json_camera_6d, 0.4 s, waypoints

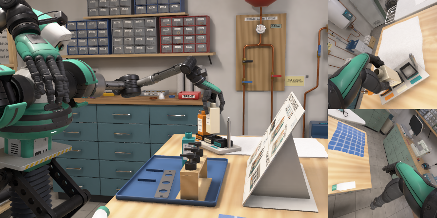R -243 -29 829, 3 99 16, 68 10 -73, 96, tips 15 -12 123, 21 106 124, 4 106 125, -13 107 122, -28 104 102. L 207 8 1636, 2 99 16, -93 8 -35, 39, tips 14 -19 124, 24 -72 125, 6 -73 126, -10 -43 56, -22 -42 51. Camera 435, -2 -99 -16
{"right": {"position": [-0.243, -0.029, 0.829], "rotation": [0.734, -0.130, 0.666, 0.678, 0.102, -0.728], "gripper": 0.096, "thumb": [0.015, -0.012, 0.123], "index": [0.021, 0.106, 0.124], "middle": [0.004, 0.106, 0.125], "ring": [-0.013, 0.107, 0.122], "little": [-0.028, 0.104, 0.102]}, "left": {"position": [0.207, 0.008, 1.636], "rotation": [0.361, 0.138, -0.922, -0.932, 0.077, -0.353], "gripper": 0.039, "thumb": [0.014, -0.019, 0.124], "index": [0.024, -0.072, 0.125], "middle": [0.006, -0.073, 0.126], "ring": [-0.010, -0.043, 0.056], "little": [-0.022, -0.042, 0.051]}}

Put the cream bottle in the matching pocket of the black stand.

{"right": {"position": [-0.243, -0.028, 0.829], "rotation": [0.734, -0.130, 0.666, 0.678, 0.102, -0.728], "gripper": 0.096, "thumb": [0.015, -0.012, 0.123], "index": [0.021, 0.106, 0.124], "middle": [0.004, 0.106, 0.125], "ring": [-0.013, 0.107, 0.122], "little": [-0.028, 0.104, 0.102]}, "left": {"position": [0.209, 0.017, 1.649], "rotation": [0.425, 0.140, -0.894, -0.905, 0.089, -0.416], "gripper": 0.024, "thumb": [0.017, -0.040, 0.119], "index": [0.023, -0.062, 0.123], "middle": [0.006, -0.062, 0.123], "ring": [-0.011, -0.042, 0.056], "little": [-0.022, -0.042, 0.051]}}
